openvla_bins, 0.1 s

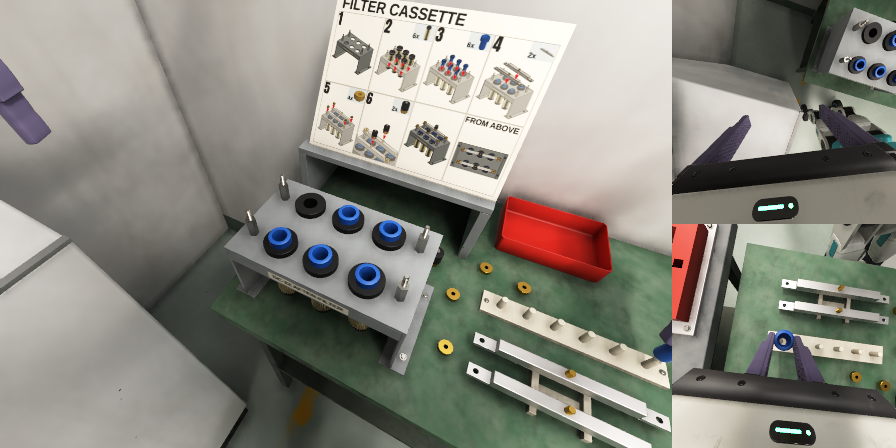R 556 186 480, -20 88 44, -89 -35 30, 34. L -370 -98 303, 0 65 76, 100 4 -4, 128. Base. Head 3 49. Camera 593, 0 -65 -76

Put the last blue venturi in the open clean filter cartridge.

117 116 120 127 130 131 1 128 128 128 128 128 128 255 128 128 128 128 128
